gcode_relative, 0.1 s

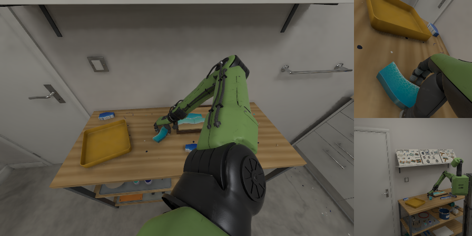R 420 -412 865, 1 1 -100, 97 25 1, 62, tips 15 8 125, 23 85 126, 7 85 125, -10 40 66. Base. Head -57 46. Camera 94 -68 1469, 38 -59 -72, -84 -54 0

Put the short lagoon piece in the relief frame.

G91 G1 X-0.1 Y-0.3 Z8.5 A0.0 B0.0 C0.0 S61.8
